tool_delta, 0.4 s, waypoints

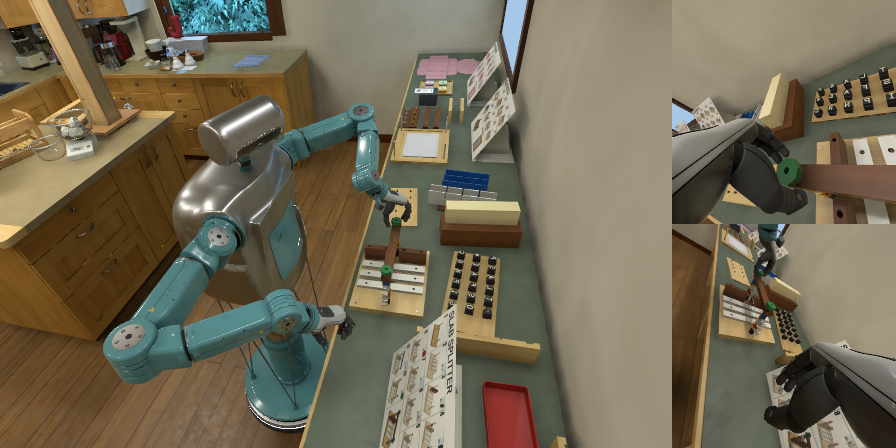R -84 820 562, 0 100 0, 87 0 50, 33, tips 15 23 124, 22 70 125, 4 71 125. L 131 853 1038, -1 100 -1, -91 -2 -42, 50, tips 15 -14 124, 21 -79 125, 4 -79 125. Base. Camera 1893, -6 63 77, 100 9 0

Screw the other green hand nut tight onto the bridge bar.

R500500499500500500499t500500500i500499501m500500500 L500500499500498415501t500501500i500500500m500500500
